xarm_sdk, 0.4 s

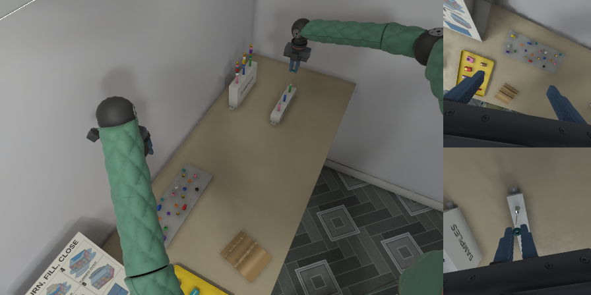R 585 -1001 190, 0 0 -100, -99 15 0, 14. L 888 -150 421, 0 0 -100, 0 -100 0, 110. Base. Camera 501 206 1123, 22 -56 -80, -94 -33 -2
right.set_servo_cartesian([585.4, -1001.0, 189.7, -179.8, -0.2, -98.6])
right.set_gripper_position(105)
left.set_servo_cartesian([888.1, -149.8, 421.4, -179.8, 0.1, 0.0])
left.set_gripper_position(850)
base.move(0.0, 0.0, 0.0)

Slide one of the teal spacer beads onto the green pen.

right.set_servo_cartesian([585.2, -1009.5, 176.4, -179.9, -0.2, -98.6])
right.set_gripper_position(79)
left.set_servo_cartesian([888.5, -150.0, 421.1, -179.9, 0.1, 0.0])
base.move(0.0, -0.1, 0.0)
